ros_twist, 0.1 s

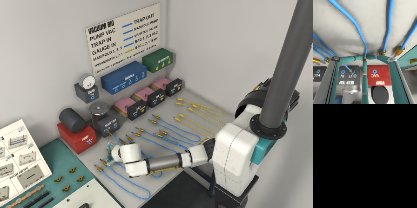R 627 47 15, 70 -11 -71, 49 80 35, 13, tips 0 -15 198, 12 7 198, -9 5 198. Base. Camera -149 555 1101, 51 -57 -64, -74 -67 0

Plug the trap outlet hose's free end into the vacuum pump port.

twist: {linear: {x: 0.000, y: 0.000, z: 0.000}, angular: {x: 0.00, y: 0.00, z: 0.00}}
gripper: {position: 0.000}
thumb: {thumb_x: 0.000, thumb_y: 0.000, thumb_z: 0.000}
index: {index_x: 0.000, index_y: 0.000, index_z: 0.000}
middle: {middle_x: 0.000, middle_y: 0.000, middle_z: 0.000}
cmd_vel: {linear: {x: 0.000, y: 0.000}, angular: {z: 0.00}}
